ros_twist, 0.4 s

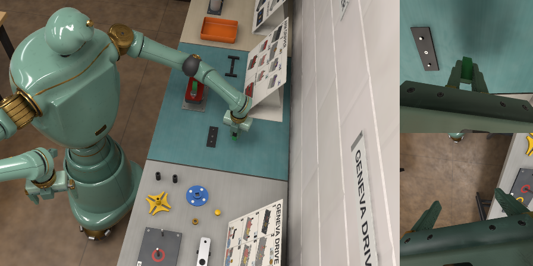R 370 -344 278, 0 0 -100, 65 76 0, 110. L 590 359 66, 1 1 -100, 96 27 1, 19. Base. Camera 1025 -502 1407, -34 47 -82, 78 63 4

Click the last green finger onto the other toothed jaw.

right_twist: {linear: {x: 0.000, y: 0.000, z: 0.000}, angular: {x: 0.00, y: 0.00, z: 0.00}}
right_gripper: {position: 0.110}
left_twist: {linear: {x: -0.193, y: 0.081, z: 0.086}, angular: {x: 0.00, y: 0.00, z: 0.16}}
left_gripper: {position: 0.000}
cmd_vel: {linear: {x: 0.000, y: 0.000}, angular: {z: 0.000}}
